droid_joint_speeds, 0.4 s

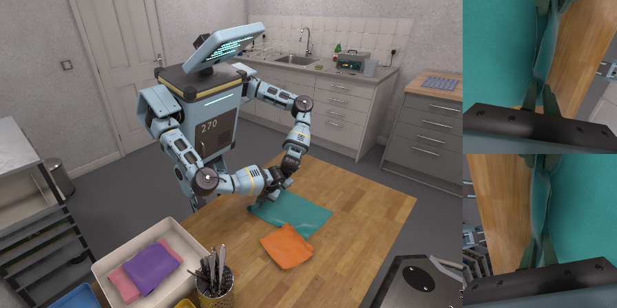R joints 66 6 -82 73 73 -92 -41, 355 9 786, -37 -1 -93, 89 28 -36, 14. L joints 89 26 -117 91 97 -67 -30, 347 135 785, -37 0 -93, -93 5 37, 14. Torso joints 494. Base. Camera 917 -710 1651, -61 58 -54, 71 70 -4

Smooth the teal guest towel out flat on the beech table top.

[0.03, 0.01, -0.15, 0.22, -0.29, 0.06, 0.27, 0.66, 0.06, 0.03, -0.08, 0.23, -0.38, 0.17, 0.38, 0.87, 0.000, 0.000, 0.000, 0.000]
